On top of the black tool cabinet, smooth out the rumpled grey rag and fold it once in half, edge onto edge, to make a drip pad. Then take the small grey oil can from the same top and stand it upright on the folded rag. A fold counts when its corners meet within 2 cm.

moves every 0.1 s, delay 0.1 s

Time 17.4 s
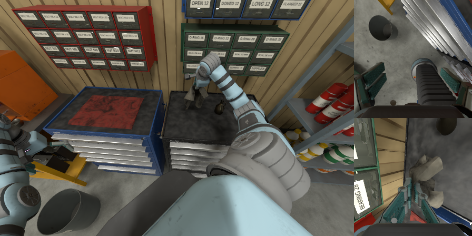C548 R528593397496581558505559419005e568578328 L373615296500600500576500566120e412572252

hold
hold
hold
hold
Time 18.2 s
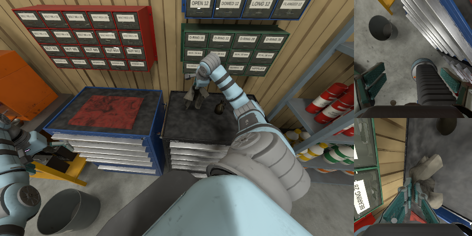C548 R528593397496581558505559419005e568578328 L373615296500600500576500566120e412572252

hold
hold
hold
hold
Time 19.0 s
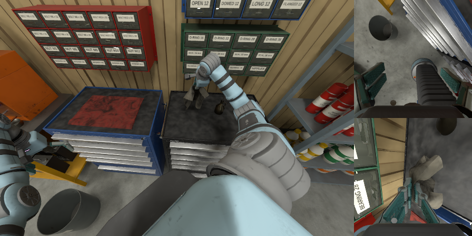C548 R528593397496581558505559419005e568578328 L373615296500600500576500566120e412572252

hold
hold
hold
hold
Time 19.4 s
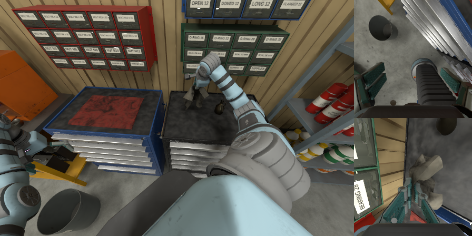C548 R528593397496581558505559419005e568578328 L373615296500600500576500566120e412572252

hold
hold
hold
hold
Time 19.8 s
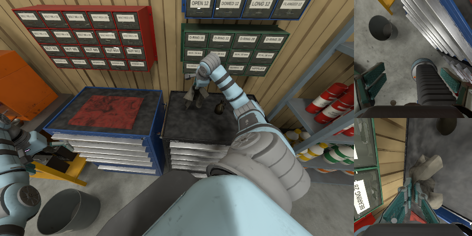C548 R528593397496581558505559419005e568578328 L373615296500600500576500566120e412572252

hold
hold
hold
hold
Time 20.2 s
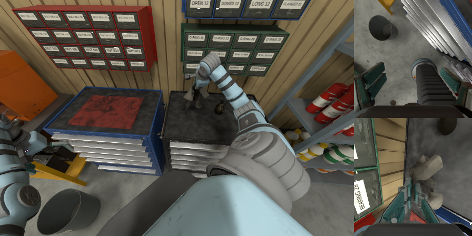C548 R528593397496581558505559419005e568578328 L373615296500600500576500566120e412572252

hold
hold
hold
hold
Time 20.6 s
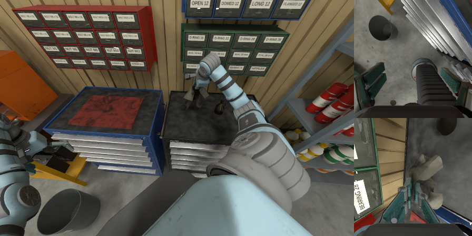C548 R528593397496581558505559419005e568578328 L373615296500600500576500566120e412572252

hold
hold
R497510487493498499500
R494521475487497498500
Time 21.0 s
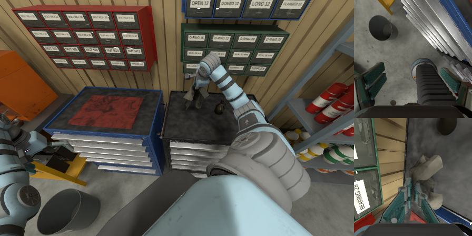C548 R528593396496581558506558419005e568578328 L373615296500600500576500566120e412572252

R494527469483496497500
R495528469481496497500
R496528469481496498500
R498529470482497498500
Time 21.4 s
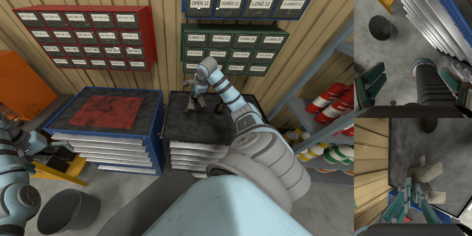C548 R525604384496593537512538408005e566582327 L373615297500600500576500566120e412572252

R502530471485499498490
R504532471487501499500
R507532473488502499500
R509532474488503499500
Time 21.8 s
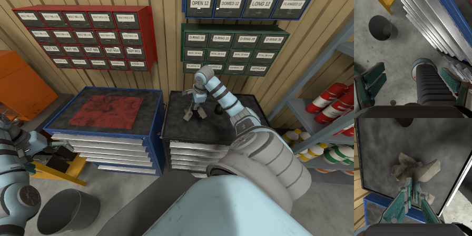C548 R526617372498598519513519403005e568586324 L374615296500600500576500566120e412572252

R508533475489503499500
R506531476490502499500
R503526480493501500500
R501523481495501500500
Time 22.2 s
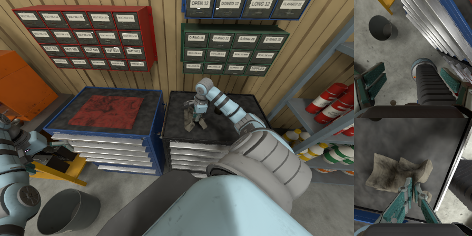C548 R529630363500600505511505401005e571589319 L373615296500600500576500566120e412572252

R500521482496500500500
R499520483496500500500
R499513490
hold
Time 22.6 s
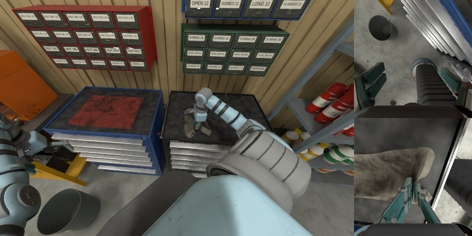C548 R529638356500600501510501401005e572592316 L373615296500600500576500566120e412572252

R500500499
hold
hold
hold
R512498503499498497500
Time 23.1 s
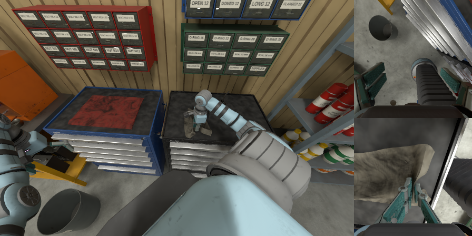C548 R529639356500600500510500401005e573593315 L373615296500600500576500566120e412572252

R525495506499495494500
R532494507499494492500
R532493507498494492500
R532493507498495492500
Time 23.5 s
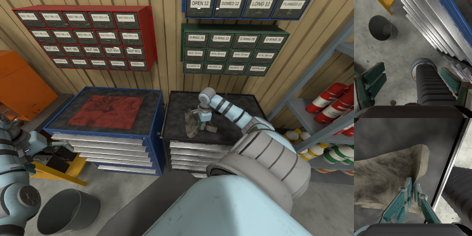C548 R539638358507600499516498401005e576588316 L373615296500600500576500566120e412572252

R529494506499495493500
R519496503500496495500
R507498501
hold
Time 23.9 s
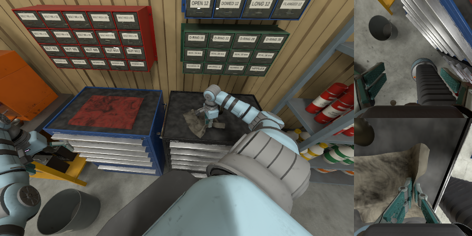C548 R548636360515599499522495403005e581582317 L373615296500600500576500566120e412572252

hold
hold
hold
hold
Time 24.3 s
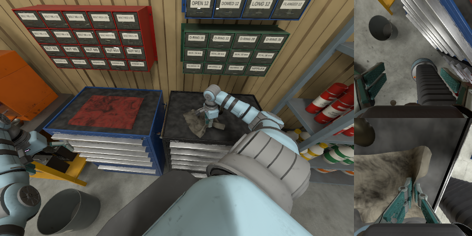C548 R548636360515599499522495403005e581582317 L373615296500600500576500566120e412572252

hold
hold
R488502498500504503500
R476504496501509506500
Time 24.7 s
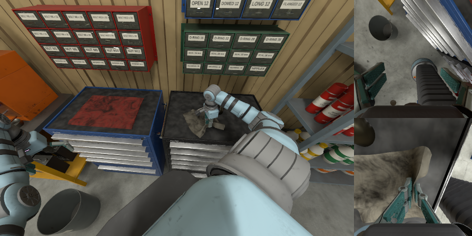C548 R547636360514599499520496402005e580583317 L373615297500600500576500566120e412572252

R471506495502511507500
R472506496502511507500
R473507497501512507500
R475507498501512507500
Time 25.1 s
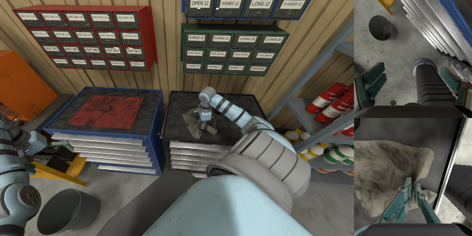C548 R535639358504600499504499400005e574590316 L374615297500600500576500566120e412572252

R485505498501508505500
R494501499
hold
hold
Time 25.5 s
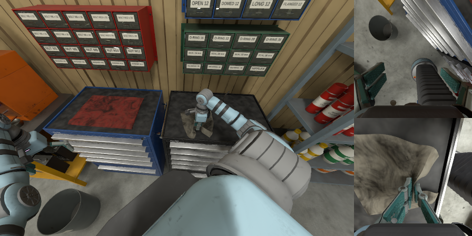C548 R531640358500600500497500400005e573592316 L374615297500600500576500566120e412572252

R500499495500501500522
R500498490500501500540
R500495487500500500539
R500490488499500500536
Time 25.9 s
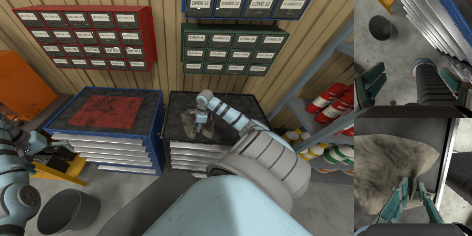C548 R531639355500600500496500400032e575591315 L373615296500600500576500566120e412572252

R500479492
R499470496499499500508
R498469497500496500500
R498475497501493499507
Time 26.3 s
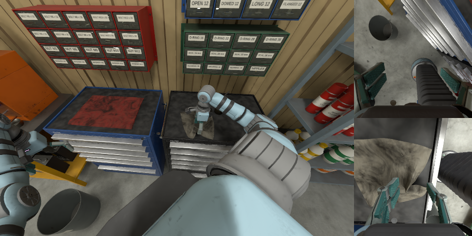C548 R531630352500600500497500400067e578586317 L373615296500600500576500566120e412572252

R498483496502488498500
R498490497503484498506
R497494496503482498500
R497495496503482497505
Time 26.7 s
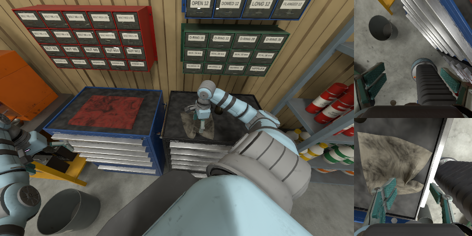C548 R530624351502600505515504401079e579582319 L373615296500600500576500566120e412572252

R497496495503481497500
R497496495503482498506
R496496494503482498500
R496496494503482498506
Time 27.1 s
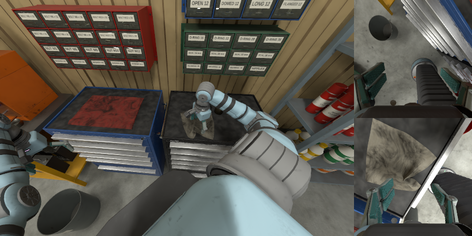C548 R528621349504599511544508411090e578584319 L373615296500600500576500566120e412572252

R496497494503482497500
R497497495504482497506
R497497496504486498500
R498498497505489499500
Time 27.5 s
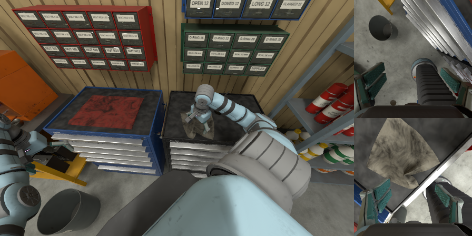C548 R527620347504598517563511423102e577585318 L373615296500600500576500566120e412572252

R498498497505491499500
R498498497504490499506
R497497496501488498500
R497497495499484497507
